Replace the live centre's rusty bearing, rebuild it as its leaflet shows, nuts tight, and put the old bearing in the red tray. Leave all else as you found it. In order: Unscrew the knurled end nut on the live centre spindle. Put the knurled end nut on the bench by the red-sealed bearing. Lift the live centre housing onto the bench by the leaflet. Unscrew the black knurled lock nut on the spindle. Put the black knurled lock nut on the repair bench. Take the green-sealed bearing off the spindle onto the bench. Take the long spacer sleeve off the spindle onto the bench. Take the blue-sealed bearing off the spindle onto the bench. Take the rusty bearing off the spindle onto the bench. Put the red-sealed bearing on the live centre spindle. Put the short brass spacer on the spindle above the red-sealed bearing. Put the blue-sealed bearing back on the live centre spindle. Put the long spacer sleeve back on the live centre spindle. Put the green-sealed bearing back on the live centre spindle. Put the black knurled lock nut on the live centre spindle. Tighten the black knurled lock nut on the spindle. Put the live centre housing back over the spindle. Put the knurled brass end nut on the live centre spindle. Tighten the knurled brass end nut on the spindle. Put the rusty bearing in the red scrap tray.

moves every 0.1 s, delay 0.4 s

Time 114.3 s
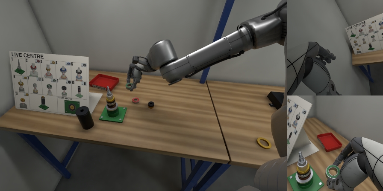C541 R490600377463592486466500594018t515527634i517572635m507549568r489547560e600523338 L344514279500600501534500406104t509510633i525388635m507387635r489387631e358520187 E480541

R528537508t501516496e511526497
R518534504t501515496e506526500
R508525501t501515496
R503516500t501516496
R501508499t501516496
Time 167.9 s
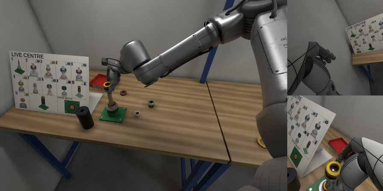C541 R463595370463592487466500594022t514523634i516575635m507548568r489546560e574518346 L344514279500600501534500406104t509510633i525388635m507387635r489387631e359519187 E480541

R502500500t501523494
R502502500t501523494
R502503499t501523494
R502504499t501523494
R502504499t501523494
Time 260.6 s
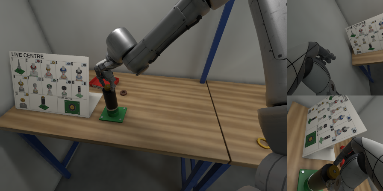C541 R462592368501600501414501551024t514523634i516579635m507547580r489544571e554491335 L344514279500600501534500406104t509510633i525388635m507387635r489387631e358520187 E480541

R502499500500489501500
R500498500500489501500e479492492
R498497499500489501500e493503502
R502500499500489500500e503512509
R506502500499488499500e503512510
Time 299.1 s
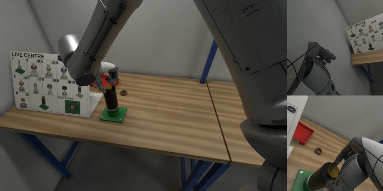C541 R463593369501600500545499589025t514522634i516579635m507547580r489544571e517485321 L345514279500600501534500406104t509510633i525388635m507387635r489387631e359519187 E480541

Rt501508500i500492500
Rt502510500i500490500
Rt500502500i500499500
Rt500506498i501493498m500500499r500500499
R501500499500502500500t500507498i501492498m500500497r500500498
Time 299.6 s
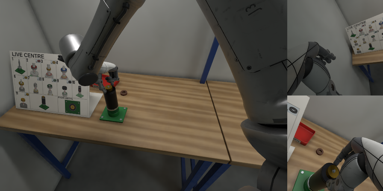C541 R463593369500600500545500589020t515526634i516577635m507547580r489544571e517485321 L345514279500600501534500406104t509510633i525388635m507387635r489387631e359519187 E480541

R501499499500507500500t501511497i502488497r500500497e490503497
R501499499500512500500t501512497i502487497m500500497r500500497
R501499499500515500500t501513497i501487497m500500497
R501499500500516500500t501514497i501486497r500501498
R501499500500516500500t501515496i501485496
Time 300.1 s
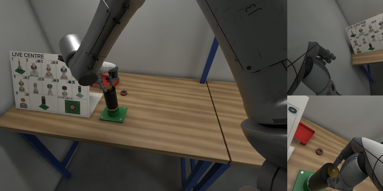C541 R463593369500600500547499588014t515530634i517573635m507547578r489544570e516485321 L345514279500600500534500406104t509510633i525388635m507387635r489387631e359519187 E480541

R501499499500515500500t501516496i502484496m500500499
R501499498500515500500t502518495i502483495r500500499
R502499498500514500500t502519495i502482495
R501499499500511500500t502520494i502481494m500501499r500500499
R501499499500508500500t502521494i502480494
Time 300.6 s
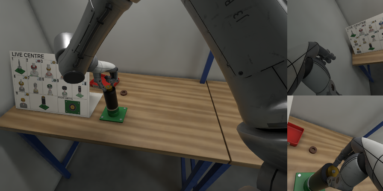C541 R463593369500600500569500573013t515530634i517572635m507547575r489545566e511488320 L345514279500600500534500406104t509510633i525388635m507387635r489387631e359519187 E480541

R501499498500506500500t502522493i501479493m500500499r500500499
R501499499500506500500t502523492i501477492m500500499
R501499499500506500500t503524492i502476492
R501499499501506500500t503525492i504476492m500500499
R500499500500505500500t503526491i505475491r500501499
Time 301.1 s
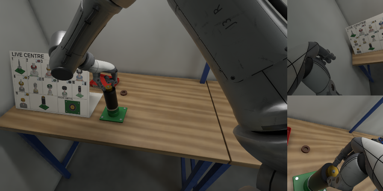C541 R463593369500600500581500559013t515530634i518572636m507548573r489545565e508491321 L345514279500600501534500406104t509510633i525388635m507387635r489387631e359519187 E480541

R500499501500505500500t503526491i504473490m500500499
R500499501500505501500t503527490i503472489
R500499501500506501500t503528490i503471489m500500499r500500499
R500499501500505500500t504529489i505471488
R500499501501506500500t504531488i505470488m500500499e492506498
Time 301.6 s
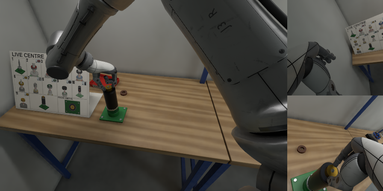C541 R463593369501600500586499551012t515531634i518572635m507547572r489545564e506492321 L345514279500600501534500406104t509510633i525388635m507387635r489387631e359519187 E480541

R500499502501510500500t504531488i501468487r500500499
R499499503500513501500t504532487i496467485m500501499
R499499503500515501500t505533486
R500499502500516500500t506535486i503466485
R501499501500516500500t506535485i503465484m500500499r500501499
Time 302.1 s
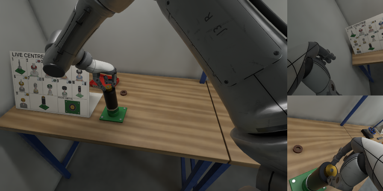C541 R463592368501600501591499541012t515531634i527571636m507548571r489545563e504494321 L345514279500600501534501406104t509510633i525388635m507387635r489387631e359519187 E480541

R501499500500515500500t506536484i504464484
R501499498500515500500t507538483m500500499
R502499498500499500500t507539483i506463483
R502499499t507539482i505462482m500500499r500500499
hold
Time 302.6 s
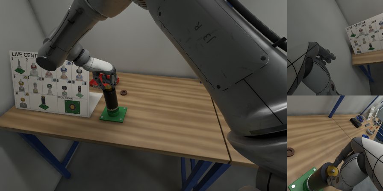C541 R463592369500600500599500516013t515531634i517571635m507548569r489546561e502498322 L345514279500600500534500406104t509510633i525388635m507387635r489387631e359519187 E480541

hold
hold
R502498499t506534486i504467486
Rt502515496i501485496
Rt500499500i499500500
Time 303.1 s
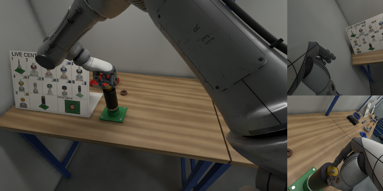C541 R463592369501600500599499515013t515531634i518571635m507548568r489546560e502498322 L345514279500600500534500406104t509510633i525388635m507387635r489387631e359519187 E480541

Ri500501500
R502498499500500501500
Rt500500499i500501500
R502496499t500499500i500502500
R502492499t499494500i500506500m500499502r500499502
R502485499t498490500i499509500m500499506r500499506
R502480501500498500500t498489500i498511500m500498508r500499506
R505477512500488500500t499493500i499507500m500499508r500499506
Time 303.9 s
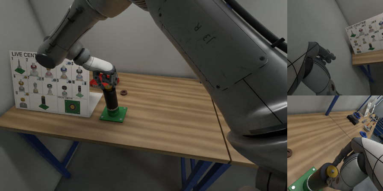C541 R463592369500600500599500515017t515528634i518575636m507548568r489546560e503498322 L345514279500600501534500406104t509510633i525388635m507387635r489387631e359519187 E480541

R508479524500475500500i499502500m500500506r500499505e516488501
R511490534500463500500r500499504e523489506
R510503539501455500500e529493512
R509518538501452501500e539505525
R507529533501451501500e547515533
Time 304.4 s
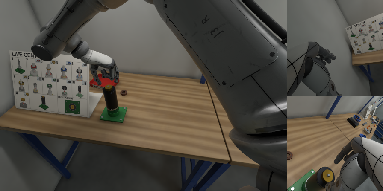C541 R464583372500600500597500526034t513517634i517586636m507546577r489545568e508492322 L345514279500600501534500406104t509510633i525388635m507387635r489387631e360519187 E480541

R507537528501451501500e553526538
R507540524501450502500e557535539
R507542522500451502500e557542536
R508543522500451502500e552546530
R507543523500451502500e549552526
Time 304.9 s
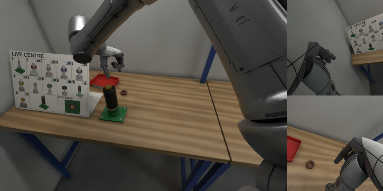C541 R468590391501600500548500588034t513516634i516585636m507547580r489544571e528496334 L345514279500600501534500406104t509510633i525388635m507387635r489387631e359519187 E480541

R508543523500451502500e538549520
R508542522500454503500e520540514
R506540519500460503500e503533510
R503532513501474502500e497528507
R502523507501487502500e496524506
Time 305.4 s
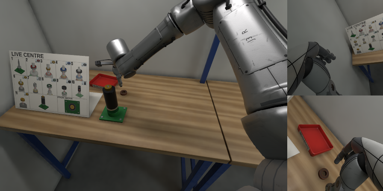C541 R470611403502600500464501593034t513516634i516585636m507547580r489544571e552517348 L345514279500600501534501406104t509510633i525388635m507387635r489387631e359519187 E480541

R501512502e499515503
Re500509502
R502500499
R502500499
R501501499
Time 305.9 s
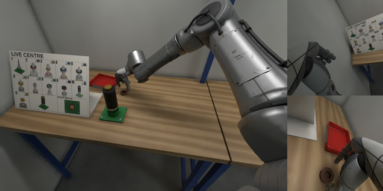C541 R471628410500600500424500565034t513516634i516585636m507547580r489544571e552529351 L344514278500600501534500406104t509510633i525388635m507387635r489387631e359519187 E480541

R500506499500499500500
R500511499
R500514500
R500513500
R501507500
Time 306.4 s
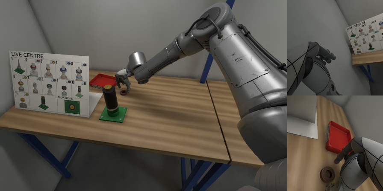C541 R471629410499600500424499565034t513516634i516585636m507547580r489544571e553530352 L344514278500600501534500406104t509510633i525388635m507387635r489387631e359519187 E480541

hold
hold
R501499498
Rt500501500i500498500
R502501499t501505500i500494500
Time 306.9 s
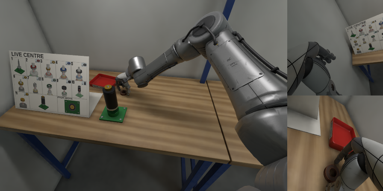C541 R470635410500600500423500564034t513516634i516585636m507547580r489544571e552535352 L344514278500600500534500406104t509510633i525388635m507387635r489387631e359519187 E480541

R503502499t501508500i500491500
R502501498t501510500i500494500
R502501498t501509500i500493500
Rt500499500i501493500
R502501499500500500500t500504499i502490498
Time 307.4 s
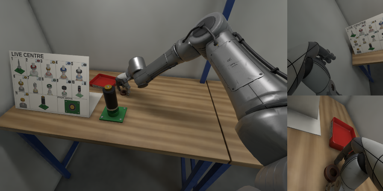C541 R470635410499600500423500564030t513519634i516582636m507547580r489544571e553536353 L344514278500600501534500406104t509510633i525388635m507387635r489387631e359519187 E480541

Rt500512497i502483496m500500497r500500497
R502501498t502520495i503480494
R501499498t502520495i502482495m500500496r500500497
R501497498t502521495i502480495m500500497r500500497
R500489498t502521495m500500497r500500497
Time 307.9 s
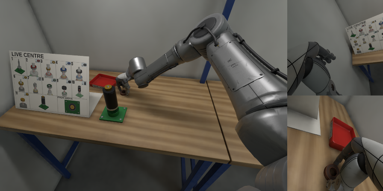C541 R471635410499600501424499564022t514523634i517577636m507547580r489544571e553536353 L344514279500600501534500406104t509510633i525388635m507387635r489387631e359519187 E480541

R500481499t502521495m500500497r500500497
R500476498500496500500t502521495m500500497r500501497
R502477499500492500500t502521495m500500497r500501497e480469493
R501482500501489500500t502521495m500500497r500501497e493485496
R502488500501488500500t502521495m500501497r500501498e510508502
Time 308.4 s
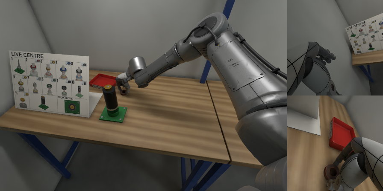C541 R470632410499600500423499564021t514524634i516576635m507547574r489544565e553532352 L344514278500600500534500406104t509510633i525388635m507387635r489387631e359519186 E480541

R502493497500487499500t502521495e519522505
R503492497499486499500t502521495m500501498r500501499e517524505
R502492497499486500500t502521495m500501499e513524504
R501491498500486500500t502521495e510523503
R501492499500486500500t502521495e506522502
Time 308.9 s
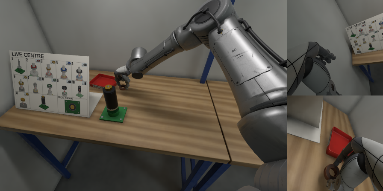C541 R471624411499600501414498551021t514524634i516576635m507547569r489546561e554529352 L345514279500600501534500406104t509510633i525388635m507387635r489387631e359519187 E480541

R501492499500486500500t502521495
R501494499500489500500t502521495
R501494499500492500500t502521495
Rt502521495
R501498499500498500500t502521495
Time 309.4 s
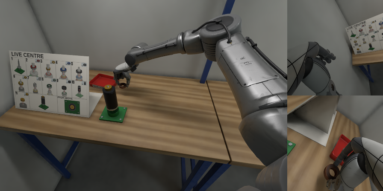C541 R471620410499600500404499529022t514524634i516576635m507549568r489546560e559538353 L344514278500600501534500406104t509510633i525388635m507387635r489387631e359519187 E480541

R502499499t502521495
Rt502521495
Rt502521495 B501500500
Rt502521495 B506503500
Rt502521495 B514507500
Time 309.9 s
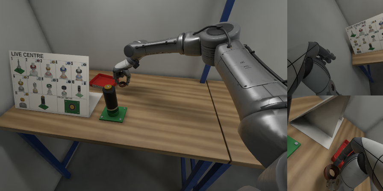C541 R470618410499600500402499518022t514524634i516576635m507549568r489546560e559541353 L344514278500600501534500406104t509510633i525388635m507387635r489387631e359519187 E480541

Rt502521495 B518509500
Rt502521495 B513506500
Rt502521495
Rt502521495
Rt502521495 B501500500
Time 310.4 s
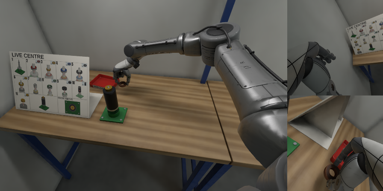C541 R470618410499600500402499518022t514524634i516576635m507549568r489546560e557541355 L344513279500600501534501406104t509510633i525388635m507387635r489387631e357519188 E480541

Rt502521495 B503501500
Rt502521495 B504502500
Rt502521495 B505503500
Rt502521495 B506503500
Rt502521495 B507503500
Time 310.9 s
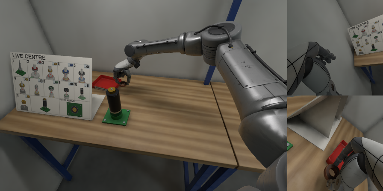C541 R471617410499600501402499518022t514524634i516576635m507549568r489546560e559540354 L345513278500600501534501406104t509510633i525388635m507387635r489387631e358519188 E480541

Rt502521495 B507503500
Rt502521495 B508504500
Rt502521495 B508504500
Rt502521495 B509505500
Rt502521495 B510505500
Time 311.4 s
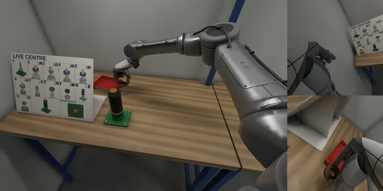C541 R471618410499600500402499518022t514524634i516576635m507549568r489546560e559540353 L345513278500600501534501406104t509510633i525388635m507387635r489387631e359519187 E480541

Rt502521495 B510505500
Rt502521495 B510504500
Rt501521495 B510505500
Rt501521495 B510505500
Rt501521495 B510505500
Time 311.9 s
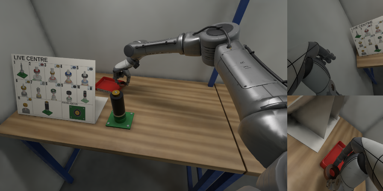C541 R470618410499600500402499518022t514524634i516576635m507549568r489546560e559540353 L344514278500600501534500406104t509510633i525388635m507387635r489387631e359519187 E480541

Rt501521495 B510504500
Rt501521495 B510505500
Rt501521495 B510505500
Rt501521495 B509504500
Rt501521495 B508503500
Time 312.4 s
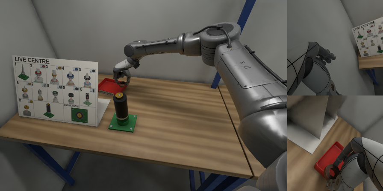C541 R470618410499600500402499518022t514524634i516576635m507549568r489546560e559540353 L344514278500600501534500406104t509510633i525388635m507387635r489387631e359519187 E480541

Rt501521495 B508504500
Rt501521495 B507504500
Rt501521495 B506503500
Rt501521495 B505502500
Rt501521495 B505502500
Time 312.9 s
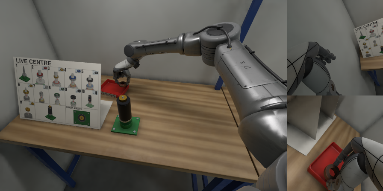C541 R471618410499600500402499518022t514524634i516576635m507549568r489546560e559540353 L344514278500600500534500406104t509510633i525388635m507387635r489387631e359519187 E480541

Rt501521495 B504502500
Rt501521495 B503502500
Rt501521495
Rt501521495
Rt501521495 B501500500
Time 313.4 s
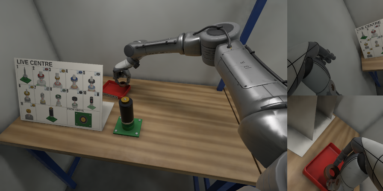C541 R471618410499600500402499518022t514524634i516576635m507549568r489546560e559540353 L345513278500600501534500406104t509510633i525388635m507387635r489387631e359519187 E480541

Rt501521495
Rt501521495 B502501500
Rt501521495 B503502500
Rt501521495 B504502500
Rt501521495 B504502500
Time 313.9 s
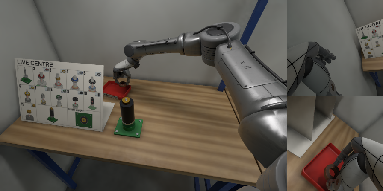C541 R471618410499600500402499518022t514524634i516576635m507549568r489546560e559540353 L345513278500600501534501406104t509510633i525388635m507387635r489387631e359519187 E480541

Rt501521495 B505502500
Rt501521495 B505502500
Rt501521495 B505502500
Rt501521495 B504502500
Rt501521495 B504502500
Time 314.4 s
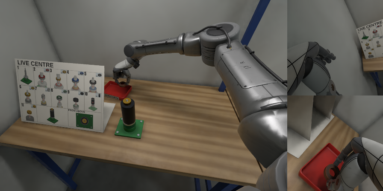C541 R470618410499600500402499518022t514524634i516576635m507549568r489546560e559540353 L344514278500600500534500406104t509510633i525388635m507387635r489387631e359519187 E480541

Rt501521495
Rt501521495 B502501500
Rt501521495
Rt501521495
Rt501521495 Lr499498499
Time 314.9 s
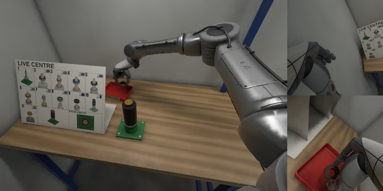C541 R470618410499600500402499518022t514524634i516576635m507549568r489546560e559540353 L345514278500600501534500406104t509510633i525388635m507387635r489388632e359519187 E480541

Rt501521495
Rt501521495 Lr498497499
Rt501521495
Rt501521495
Rt501521495 Lr498497499
Rt501521495 Lr498496499
Rt501521495
Rt501521495
Rt501521495 L501499499500500500500
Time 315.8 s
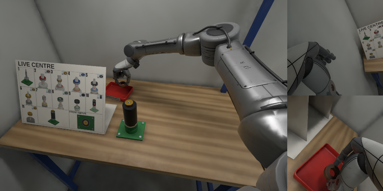C541 R470618410499600500402499518022t514524634i516576635m507549568r489546560e559540353 L345513278500600501534501406104t509510633i525388635m507387635r489386631e359519187 E480541

Rt501521495 Lr498496499
Rt501521495
Rt501521495
Rt501521495
Rt501521495
Rt501521495 Lr498496499
Rt501521495
Rt501521495
Rt501521495
Rt501521495 L501499499
Rt501521495
Rt501521495
Rt501521495
Rt501521495
Rt501521494 Lr498497499
R494502500t501521494
R486506500t501521495
R484511500t501521495
R488514500t501521495
R494511499t501521495
Rt501521495
R501500499t501521495 Lr498497499
Rt501521495
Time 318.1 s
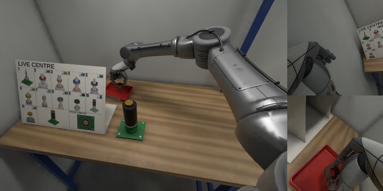C541 R464623410499600500402500518022t514525634i516576636m507549568r489546560e553545354 L345513278500600501533501406104t509510633i525388635m507387635r489386631e359519187 E480541

Rt501521495
R501495499500501500500t501521495 L507499498
R501492499t501521495 L513499496
R501494499t501521495 L519499495r501500500
R502500499t501521495 L522499495r502502501
R502502499t501521495 L523498495
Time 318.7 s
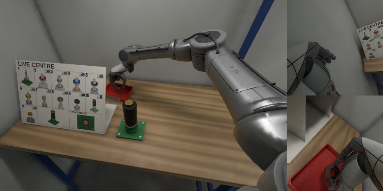C541 R464623410499600500402499519022t514525634i516576636m507549568r489546560e553545353 L346513278500600501534501406104t509510633i525388635m507387635r487384631e359519187 E480541

Rt500521495 L522499495r501502500
Rt500521495 L520499495r500501500
R501499499t500521495 L517499496
Rt500521495 L512499497
Rt500521495
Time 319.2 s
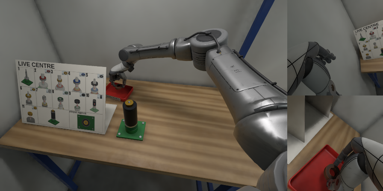C541 R464623410499600500402499519022t514525634i516576636m507549568r489546560e553545353 L355513276499600501534501406104t509510633i525388635m507387635r489386631e357522187 E480541

Rt500521495
Rt500521495
Rt500521495
Rt500521495
Rt500521495 L503498498
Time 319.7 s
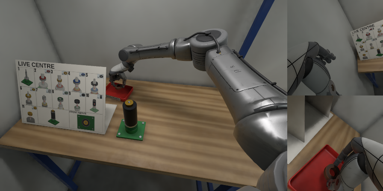C541 R464623410499600500402499519022t514525634i516576636m507549568r489546560e553545353 L360514276500600501534501406104t509510633i525388635m507387635r489387631e357523187 E480541

Rt500521495 L504498498
R502498498t500521495 L504498498
Rt500521495
Rt500521495
R501499499t500521495
Rt500516496i502485496
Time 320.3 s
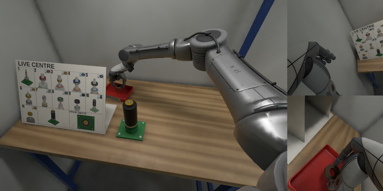C541 R464623410499600500402499519022t514525634i516576636m507549568r489546560e553545353 L360513275500600501534501406104t509510633i525388635m507387635r489387631e357522187 E480541

Rt500505499i501495499
R501498499t500499500i500501500
hold
R502497499
Rt500499500i500501500
R502497500t499497500i500503500m500499503r500499503
R501496500t499494500i500506500m500498507r500499506
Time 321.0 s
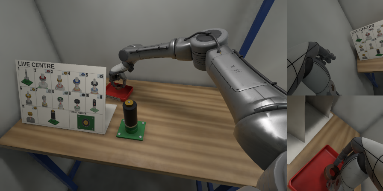C541 R464623410499600500402499519025t514523634i516578636m507549568r489546560e553545353 L360513275500600501534501406104t509510633i525388635m507387635r489387631e357522187 E480541

R501494499t499494500i500507500m500498508r500499506
R504488498m499500507r500499506e500493500
R507481498i501502500m499501505r500499505e504488499
R513472498m500501504r500499504e512485498
R520466497m500500502e518481497
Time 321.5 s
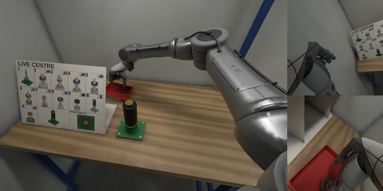C541 R464622410499600500402499519031t513518634i516583636m507546574r489545566e554544353 L360513275500600501534501406104t509510633i525388635m507387635r489387631e357522187 E480541

R524460496e521477496
R524459495e521478495
R524458495e521480494
R524459497e519481493
R524461497
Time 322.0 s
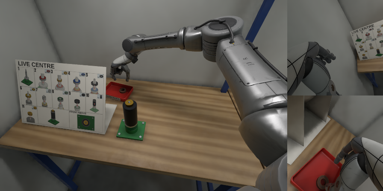C541 R471608409499600501402499519034t513516634i517585636m507547580r489544571e562534352 L360513275500600501534500406104t509510633i525388635m507387635r489387631e357522187 E480541

R523463497
R519471498
R514479498
R508490499
L501499499
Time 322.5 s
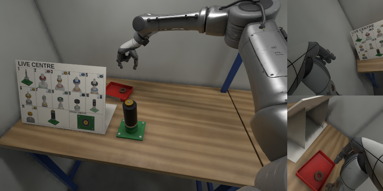C541 R483588408499600501402499519034t513516634i517585636m506547580r489544571e574523348 L360513275500600501534500406104t509510633i525388635m507387635r489387631e357522187 E480541

hold
hold
hold
hold
hold
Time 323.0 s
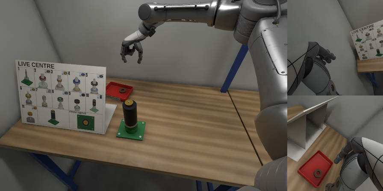C541 R486582408499600500402499519034t513516634i517585636m506547580r489544571e576522347 L360513275500600500534500406104t509510633i525388635m507387635r489387631e357522187 E480541

R501499499
hold
hold
hold
hold
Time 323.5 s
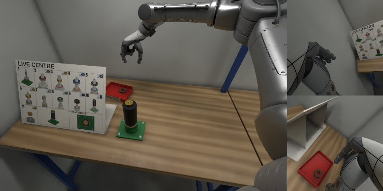C541 R486582408499600500402499519034t513516634i517585636m506547580r489544571e576521347 L360513275500600501534501406104t509510633i525388635m507387635r489387631e357522187 E480541

hold
hold
